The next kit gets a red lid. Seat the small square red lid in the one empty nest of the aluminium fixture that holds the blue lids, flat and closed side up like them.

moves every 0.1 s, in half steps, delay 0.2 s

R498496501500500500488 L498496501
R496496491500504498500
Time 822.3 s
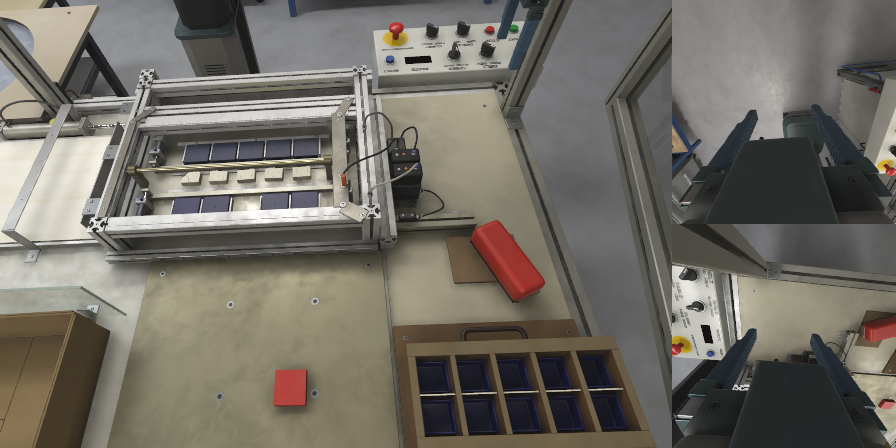C559 R578623417500600500503500400080e558560432 L631623609500600501502501400080e605560609

R496496472499510498500
R493496451499516496500
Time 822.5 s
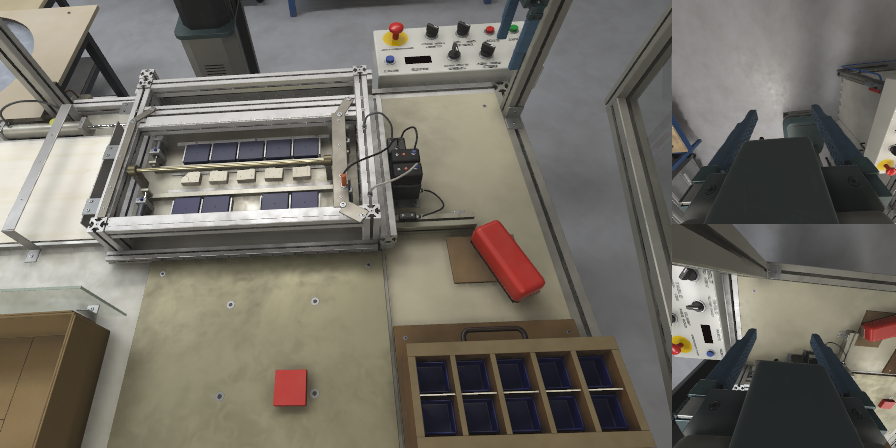C559 R578623416500600500502500400080e558560431 L631623609500600501502501400080e605560609

R490496438499520494500
R487496431500522492500
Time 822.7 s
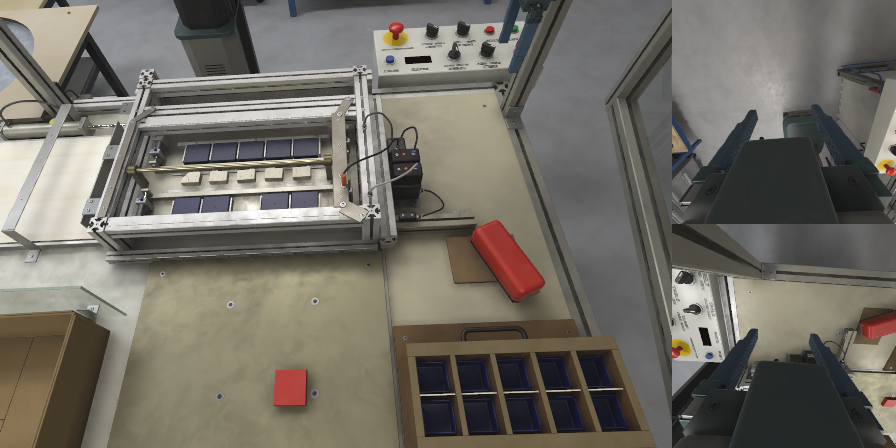C559 R578623411502600500496500400068e557560427 L631623609500600501502501400080e605560609

R484496428498524491500
R482494428497524493500
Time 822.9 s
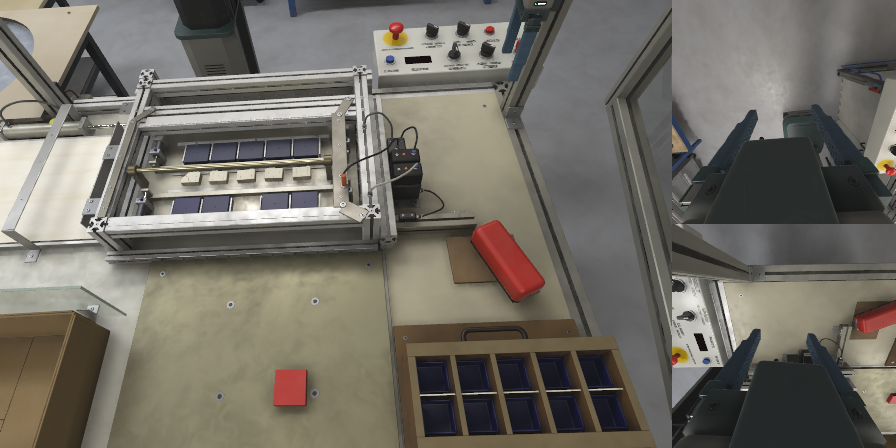C559 R577623403505600500488500401068e555560420 L631623609500600501502501400080e605560609

R480494428497524493500
R478494425497524493500
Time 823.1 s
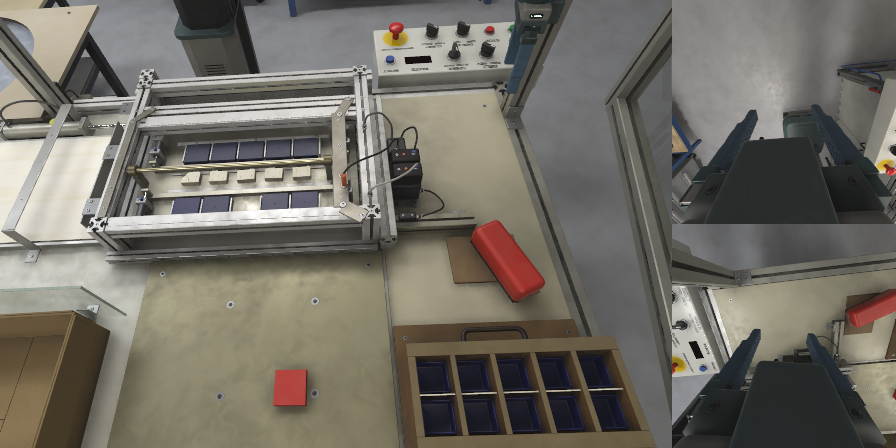C559 R575623395507600499479500402068e552560414 L631623609500600501502501400080e605560609

R475496424497524493500
R473494424496524493500
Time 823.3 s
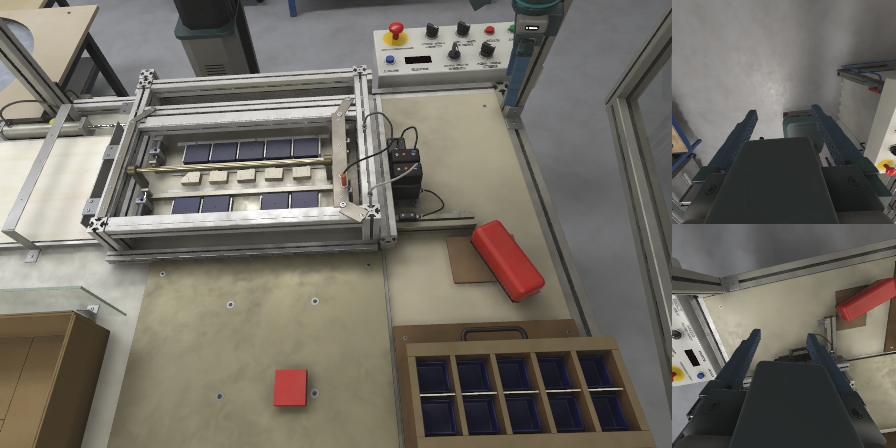C559 R573623387509600497470500405068e550560407 L631623609500600501502501400080e605560609

R469494423496524493500
R467494422497524493500
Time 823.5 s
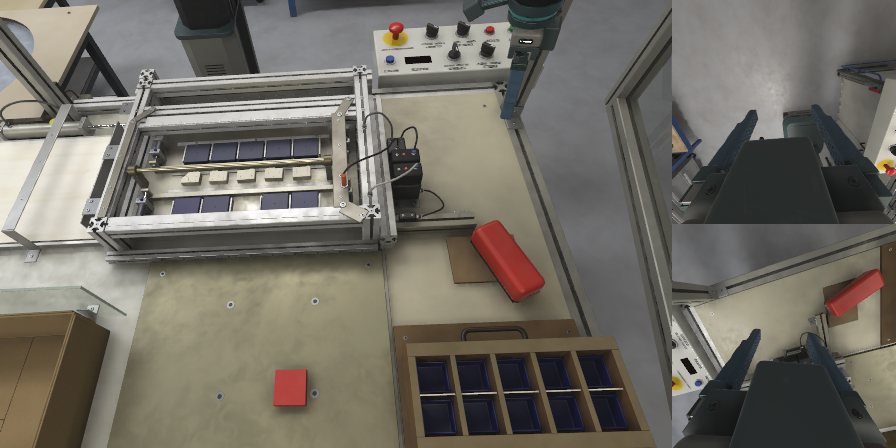C559 R571622379512599495461500408068e546560401 L631623609500600501502501400080e605560609

R465494422496524493500
R462494423495522495500
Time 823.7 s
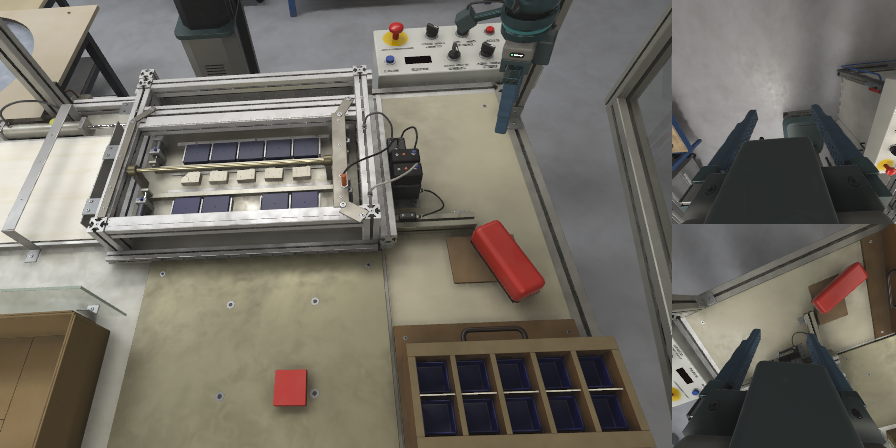C559 R566622368514599493451501413068e543560394 L631623609500600501502501400080e605560609

R459494423495522495500
R457494422495524495500
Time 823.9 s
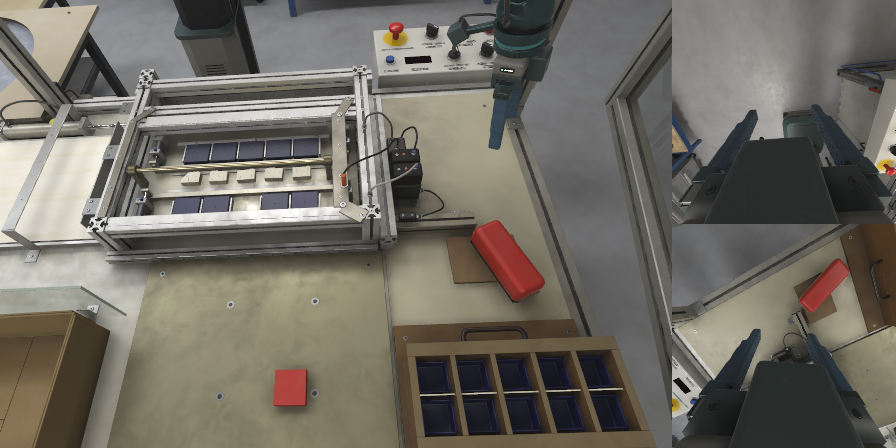C559 R563622359515598490444500417068e539560388 L631623609500600501502501400080e605560609

R453492421496524493500
R448492422493524494500
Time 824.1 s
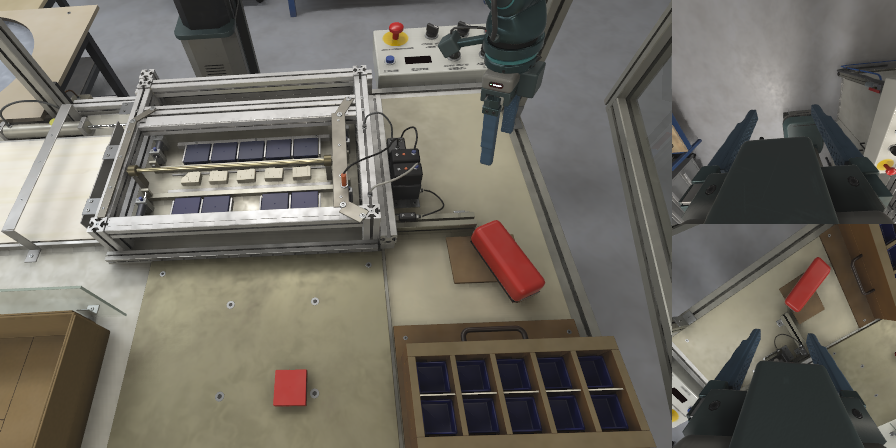C559 R559622353516598488439500421068e535560382 L631623609500600501502501400080e605560609

R446492422493524494500
R444492423495524495500
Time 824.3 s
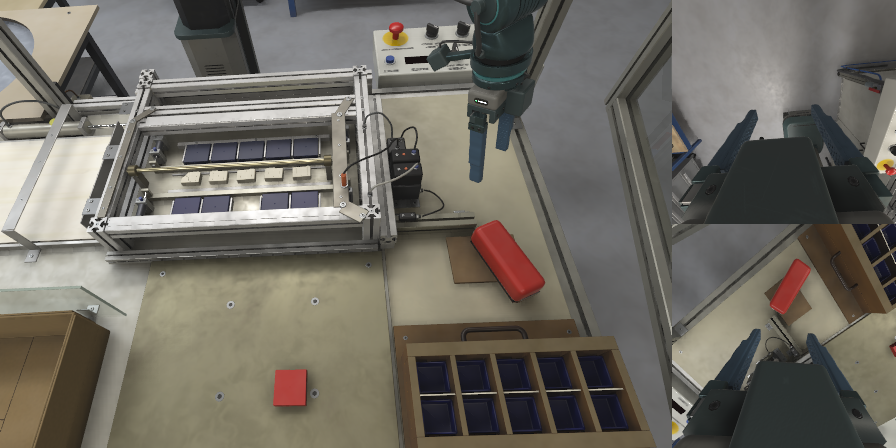C559 R554621344517597485432500427068e530560376 L631623609500600501502501400080e605560609

R440492422495524495500
R436492423493524496500
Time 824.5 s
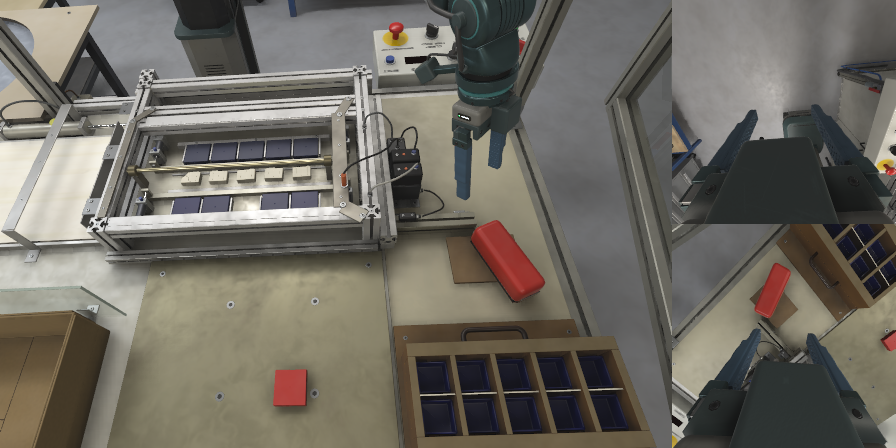C559 R548621335517597481426501433068e525560369 L631623609500600501502501400080e605560609

R433492425493524496500
R431490426493524496500
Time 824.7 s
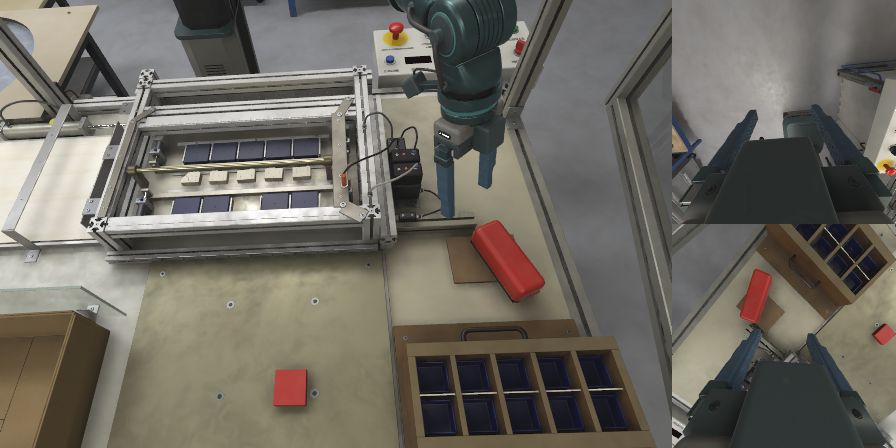C559 R542620327517596478420500440068e520560364 L631623609500600501502501400080e605560609

R427490427493524496500
R422490428493524496500
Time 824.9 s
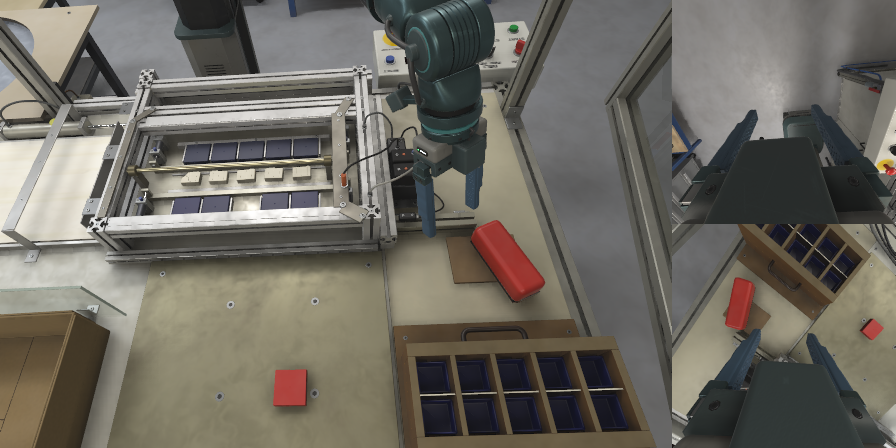C559 R533620316516595473414500450068e514560358 L631623609500600501502501400080e605560609

R420490430493524496500
R417490431492522498500
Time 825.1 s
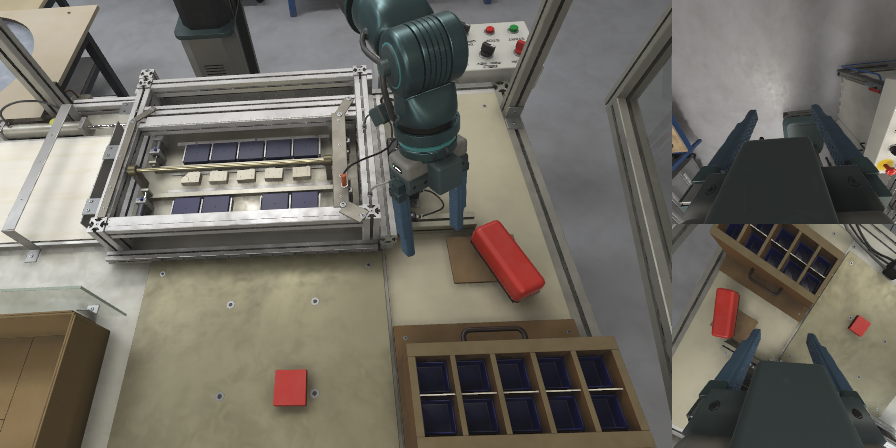C559 R524619308515594470409500458068e508560353 L631623609500600501502501400080e605560609

R415490433492524498500
R410490436492524498500
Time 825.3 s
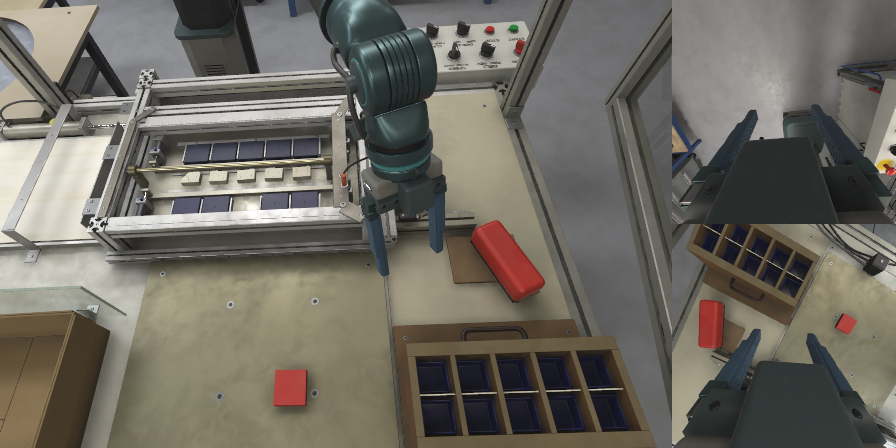C559 R518619303513593467407500463068e501560348 L631623609500600501502501400080e606560609

R408490437492524498500
R405490439492524498500
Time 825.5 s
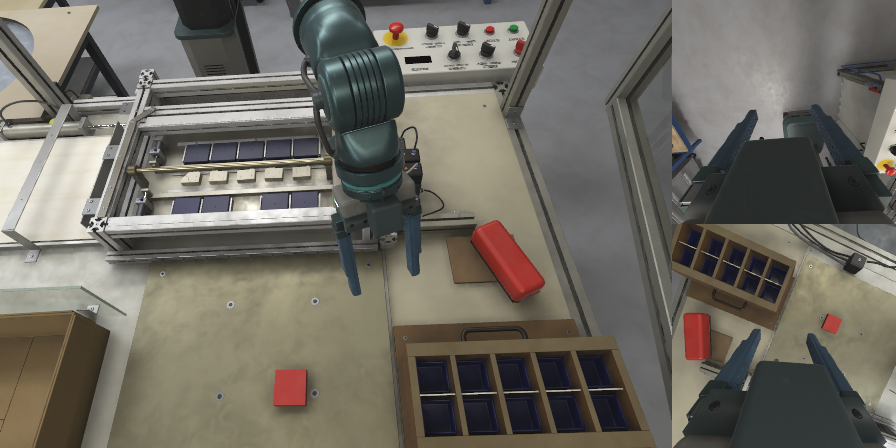C559 R506618294510592463403500474068e494560343 L631623609500600501502501400080e605560609

R403490440492524498500
R404490447492522498500
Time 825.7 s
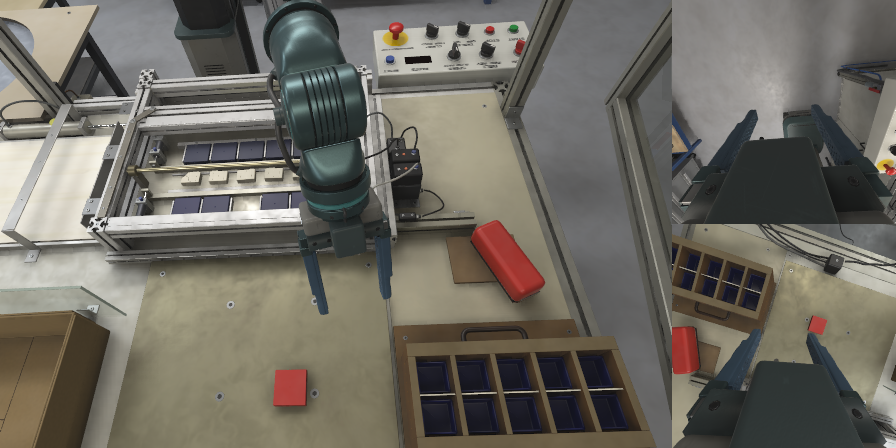C559 R496617287507591460401500483068e487560338 L631623609500600501502501400080e605560609

R410490452492520500500
R428490465494516501500
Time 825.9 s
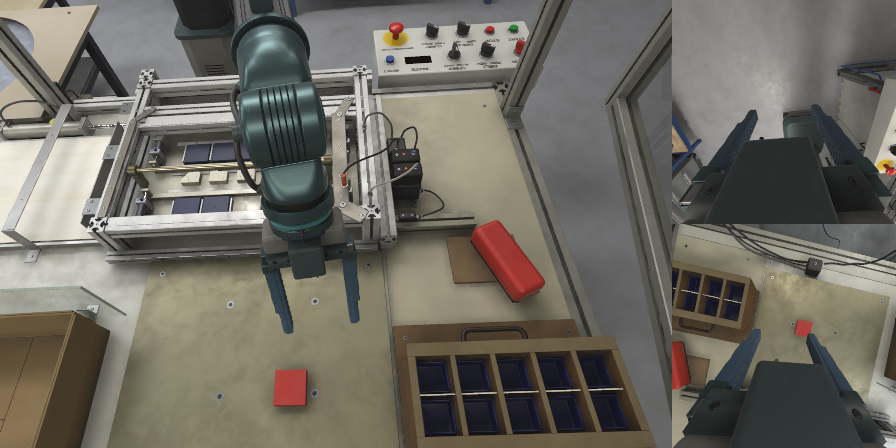C559 R488617282505590458401501489068e480560334 L631623609500600501502501400080e606560609

R448492478496512501500
R468494486498508500500
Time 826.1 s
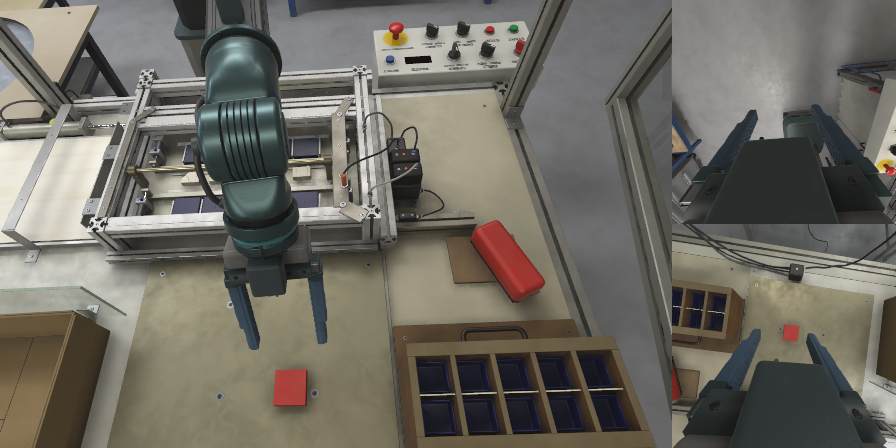C559 R481616278502590456400500495068e475560331 L631623609500600501502501400080e606560609

R483494494498504500500
hold
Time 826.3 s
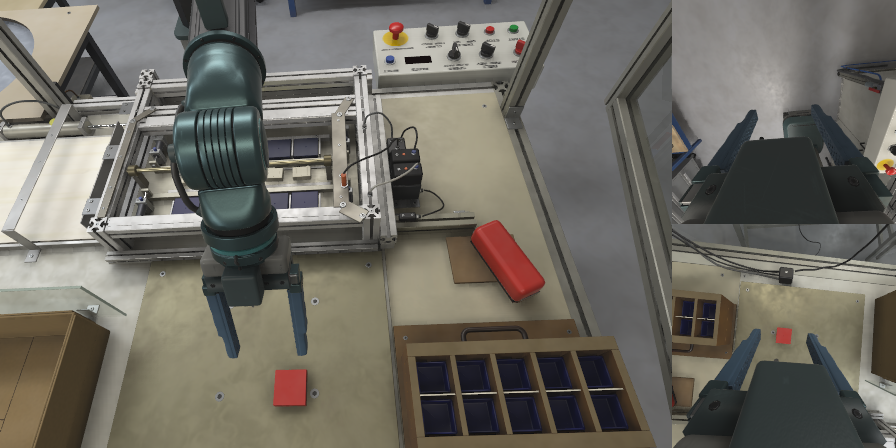C559 R477616276501589455400500498068e472560329 L631623609500600501502501400080e606560609

hold
hold
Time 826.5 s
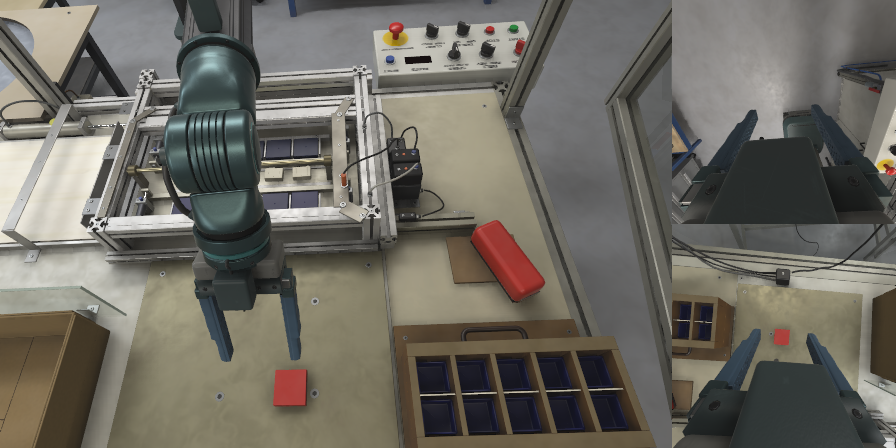C559 R476616275501589454400500499068e472560329 L631623609500600501502501400080e606560609

R498496501
hold
R495496503
hold
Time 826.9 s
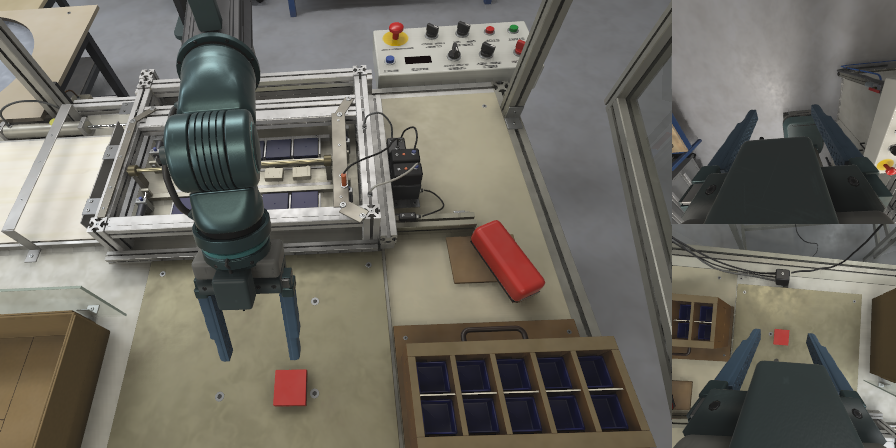C559 R476616275501589454400500499068e472560329 L631623609500600501502501400080e606560609

hold
hold
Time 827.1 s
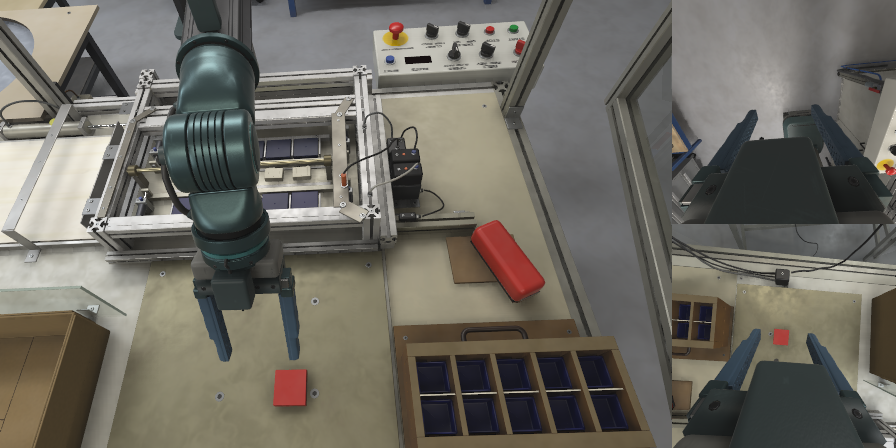C559 R476616276501589454400500499068e471560329 L631623609500600501502501400080e606560609

R497498503 L498502501
R497506503e500512502 L498510501e500512500
R498518501e500524500 L498522501e500524500
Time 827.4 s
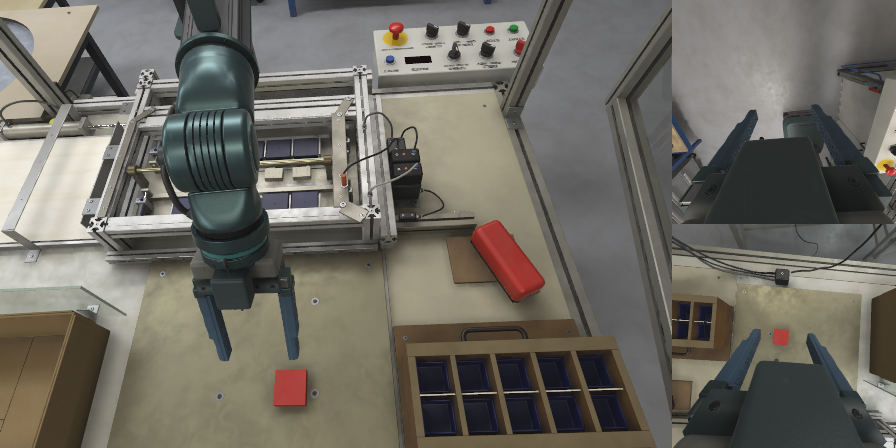C559 R476616276501589454400500499068e471560329 L631623609500600501502501400080e605560609

R498530501e500534498 L500532502e500534500
R500540502e501540496 L500542502e500540500
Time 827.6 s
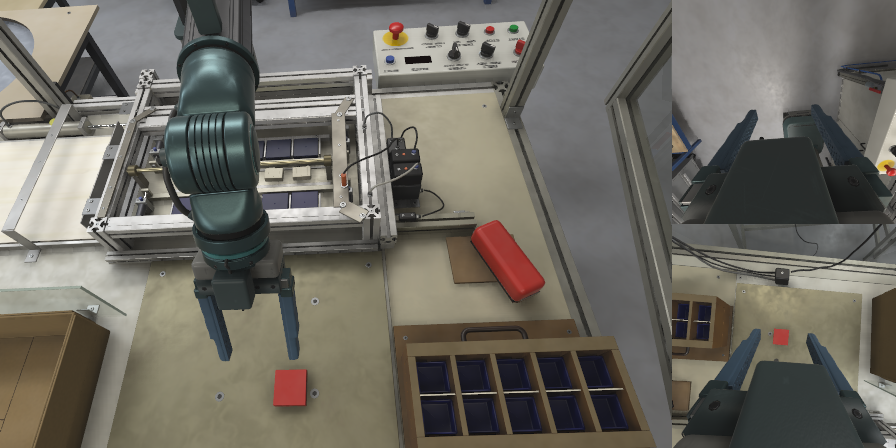C559 R476618276501589454400500499068e471562330 L631625609500600501502501400080e605562609

R500550502e501544494 L498552501e500544500
R498552501e500546492 L497554503e498546500
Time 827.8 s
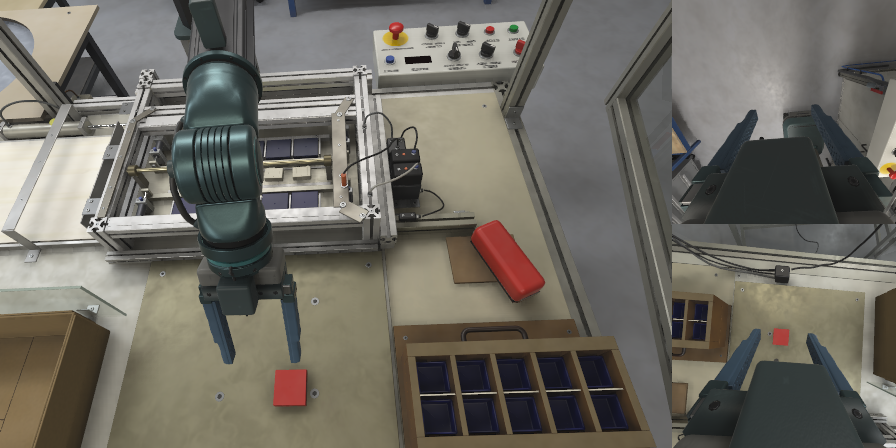C559 R476624276501589455400500499068e471567329 L631631609500600501502501400080e606567609

R498550501e499544496 L498554501e500544500
R497550503e500544498 L498556501e500544500
